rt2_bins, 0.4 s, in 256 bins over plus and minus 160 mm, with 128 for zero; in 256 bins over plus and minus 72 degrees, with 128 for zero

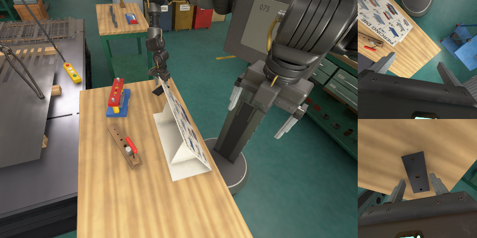R 199 -509 886, 0 0 -100, 10 -99 0, 64. L 510 132 1336, 0 0 -100, 0 100 0, 110. Base. Camera 844 169 1635, -52 -40 -76, -67 74 6

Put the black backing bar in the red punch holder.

0 130 127 120 128 128 128 108 128 128 128 128 128 128 0 128 128 128
